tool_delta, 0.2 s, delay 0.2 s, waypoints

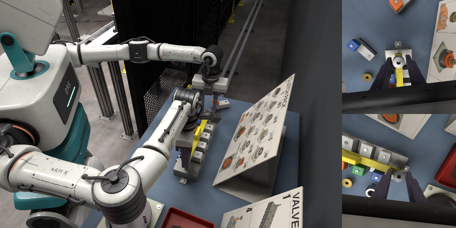R 25 655 488, 0 100 0, -18 0 -98, 37. L 125 655 724, 0 100 0, 95 0 -30, 37. Base. Camera 1606, -3 67 74, 100 4 0

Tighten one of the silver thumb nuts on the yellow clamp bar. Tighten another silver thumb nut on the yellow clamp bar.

R500501501501500453463 L501500501500500454463 B499500500
